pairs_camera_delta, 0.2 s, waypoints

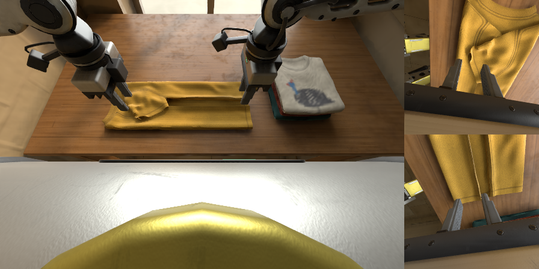R 117 -113 389, 0 40 92, 1 -92 40, 36. L -208 -93 375, 0 41 91, 1 -91 41, 36. Base. Head 0 69. Camera 1223, 0 -36 -93

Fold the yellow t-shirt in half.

R: position x=+2 y=+3 z=-1 rotation rx=+0.8 ry=+1.2 rz=+3.2 grip=+4 | L: position x=+12 y=-8 z=+2 rotation rx=+0.5 ry=+1.5 rz=+3.9 | base forward=+0 left=+0 turn_left=+0.0
